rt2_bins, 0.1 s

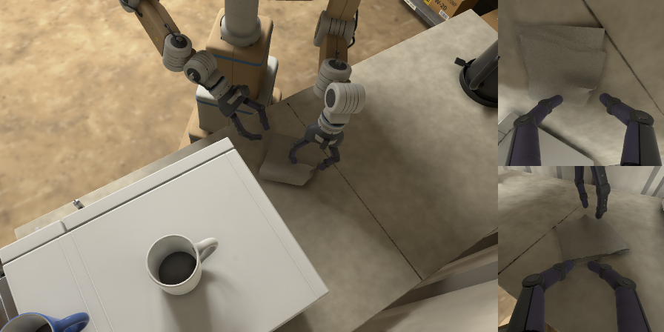R 334 145 916, 28 79 -55, 94 -33 0, 20, tips 0 -19 146, 0 18 146. L 406 288 934, 21 -11 -97, -7 99 -12, 57, tips 0 37 146, 0 -36 147. Camera 892 197 1837, -43 -6 -90, -24 97 5

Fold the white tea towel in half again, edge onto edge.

0 128 128 128 128 128 128 213 128 128 128 128 128 128 129 128 126 128 128 128 139 128 128 128 128 128 128
